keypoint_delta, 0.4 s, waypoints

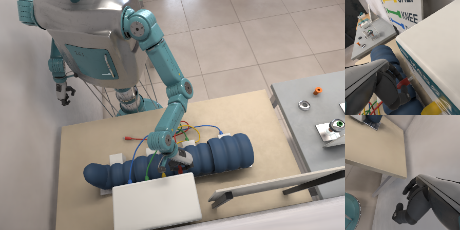R -652 1057 642, 7 99 16, -38 17 -91, 16, tips 17 25 106, 17 69 108, 7 44 74. L -35 931 201, -22 93 -28, -96 -27 -13, 4, tips 17 -33 106, 18 -59 108, 7 -45 63. Base. Camera 1928, -6 90 44, 100 7 0

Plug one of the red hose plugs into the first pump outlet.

R500500500502499504498500495t499500500i500500500m500500500 L502500495504502501495499500t500492496i502511494m500500500 B500500500
